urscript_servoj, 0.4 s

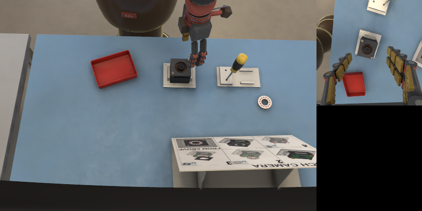R joints -32 0 40 103 0 37 98, 421 247 195, 0 0 -100, 91 40 0, 85. Torso joints 327. Base. Camera 934 202 1029, -35 -3 -94, -13 99 1
servoj([-0.5610, -0.0032, 0.6987, 1.7920, 0.0049, 0.6525, 1.7123])
rq_move(90)
set_torso([0.327])
set_base([0.000, 0.000, 0.0000])

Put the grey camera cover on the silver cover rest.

servoj([-0.5305, 0.0830, 0.7864, 1.7830, -0.0092, 0.4864, 1.9903])
